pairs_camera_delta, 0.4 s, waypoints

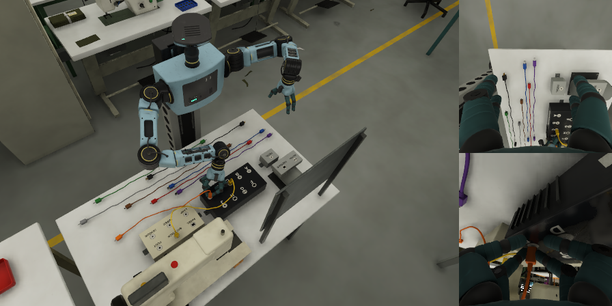R -84 187 1349, -21 89 39, 98 18 12, 20, tips 19 -19 109, 19 18 108, -19 4 125, -19 -19 132. L 260 -254 1428, -6 55 83, 61 68 -41, 112, tips 19 66 131, 19 -66 131, -19 -66 131, -19 66 131. Base. Camera 1306, 6 -55 -83

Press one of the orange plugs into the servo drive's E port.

R: position x=-1 y=+3 z=+4 rotation rx=+0.3 ry=-0.3 rz=+0.0 grip=+1 thumb thumb_x=+0 thumb_y=+0 thumb_z=+0 index index_x=+0 index_y=+0 index_z=+1 middle middle_x=+0 middle_y=+17 middle_z=+3 ring ring_x=+0 ring_y=-13 ring_z=+0 | L: position x=+0 y=+1 z=+0 rotation rx=+0.1 ry=+0.0 rz=+0.0 | base forward=+0 left=+0 turn_left=+0.0
